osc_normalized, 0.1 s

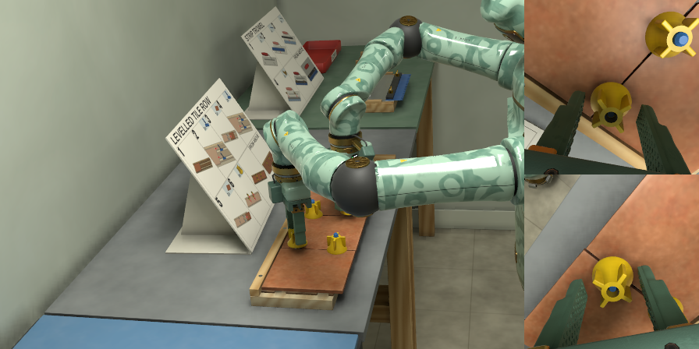R 499 -74 69, 0 0 -100, 59 81 0, 49. L 580 82 69, -1 0 -100, -46 89 0, 49. Base. Camera 198 1488 799, 28 -88 -38, -96 -26 -10

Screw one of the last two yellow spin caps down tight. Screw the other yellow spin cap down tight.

[-0.005, 0.000, -0.001, 0.000, 0.000, 0.000, 0.73, 0.000, 0.006, 0.005, 0.003, 0.002, -0.002, 0.74, 0.000, 0.000, 0.000]
